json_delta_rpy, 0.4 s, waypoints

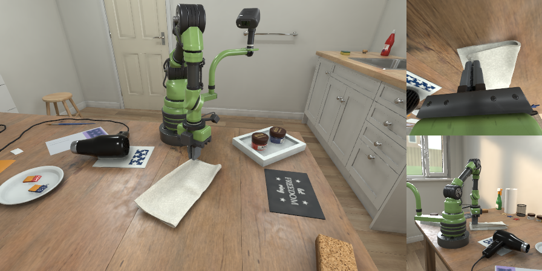R 210 -74 49, 0 0 -100, 93 37 0, 3. Camera 669 -383 424, -70 53 -48, 60 80 0

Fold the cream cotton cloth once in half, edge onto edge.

{"arm": {"position": {"x": -15.6, "y": -1.1, "z": -21.3}, "rotation": {"roll": 0.0, "pitch": 0.0, "yaw": 0.9}, "grip": 0.02}}
